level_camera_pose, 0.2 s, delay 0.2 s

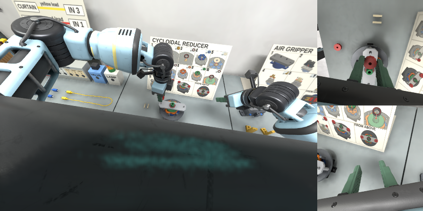R 305 434 318, -18 80 57, 95 0 31, 40. L 14 435 327, 0 100 0, 35 0 94, 26. Base. Camera 1429, 0 84 54, 100 0 0
R576608329482580557595500531040 L503609332500600500535500594026 B500500500

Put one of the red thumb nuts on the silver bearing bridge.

L504612332500600500536500593000
